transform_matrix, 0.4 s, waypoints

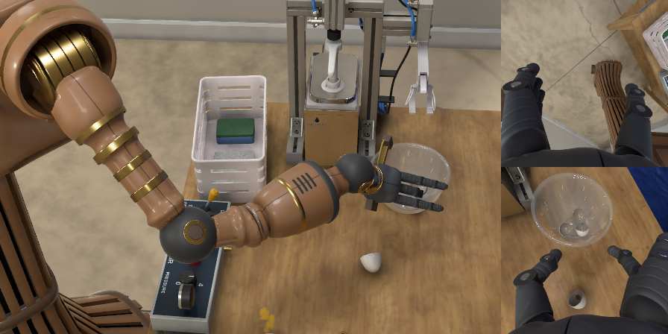R 607 -531 920, 66 12 -74, 39 -90 20, 73, tips 0 -46 145, 23 102 130, 0 45 147, -23 101 130. L 434 370 1225, 0 0 -100, 0 -100 0, 126, tips 0 76 145, 23 -74 147, 0 -74 147, -23 -74 147. Camera -341 -1360 2197, 41 59 -69, 79 -61 -5
right matrix: 0.636 0.393 0.665 0.607 0.425 -0.897 0.123 -0.531 0.644 0.204 -0.737 0.920; gripper: 0.073; thumb: 0.000 -0.046 0.145; index: 0.023 0.102 0.130; middle: 0.000 0.045 0.147; ring: -0.023 0.101 0.130
left matrix: 1.000 0.001 -0.001 0.434 0.001 -1.000 0.000 0.370 -0.001 0.000 -1.000 1.225; gripper: 0.126; thumb: 0.000 0.076 0.145; index: 0.023 -0.074 0.147; middle: 0.000 -0.074 0.147; ring: -0.023 -0.074 0.147

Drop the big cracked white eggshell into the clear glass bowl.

right matrix: 0.594 0.592 0.545 0.527 0.583 -0.784 0.215 -0.564 0.554 0.190 -0.810 0.886; gripper: 0.074; thumb: 0.000 -0.047 0.145; index: 0.023 0.104 0.129; ring: -0.023 0.102 0.129
left matrix: 1.000 0.001 -0.001 0.434 0.001 -1.000 0.000 0.371 -0.001 0.000 -1.000 1.224
